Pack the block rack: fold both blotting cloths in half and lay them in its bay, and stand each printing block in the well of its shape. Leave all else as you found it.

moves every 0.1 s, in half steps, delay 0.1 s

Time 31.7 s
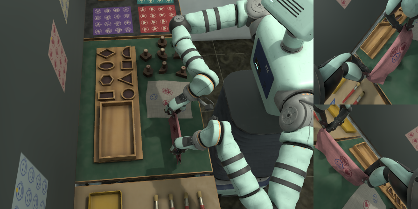C559 R523745386499600500402499478000t507539602i516544605m503551604e528703465 L528743348499600499600501498000t506459601i515456605m503449605e590716286

R482492504499500503500 L483486506
R470490506498500505500 L471482508499500504500
R461490510498500507500 L460482512500500506500
R452492513499500509500 L452486515499500509500
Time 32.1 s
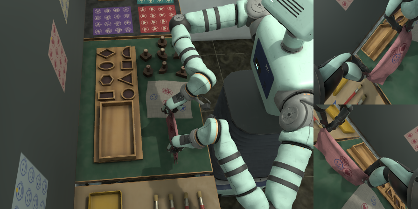C559 R519744387497600499402497478000t507539602i516544605m503551604e528703467 L524741349497600499600503498000t506459601i515456605m503449605e587716288

R445494518499500509500 L448490515499500509500
R443494519499500509500 L442490517499500509500
R440494517499500509500 L439490520499500509500e458522537
R438494518499500509500 L437490521500500511500
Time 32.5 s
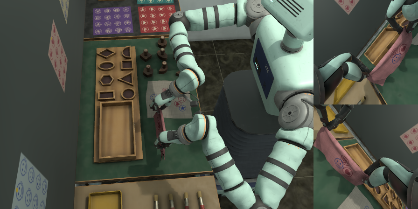C559 R507743390491600499403491478000t507539602i516544605m503551604e528703471 L511739352492600498600508498000t506459601i515456605m503449605e578719293

R437494521499502509500 L435492521498500511500
R439494520498500511500 L437492521498500511500
R441494519498500511500 L438492518500500511500
R442494521499500509500 L441492519500500511500
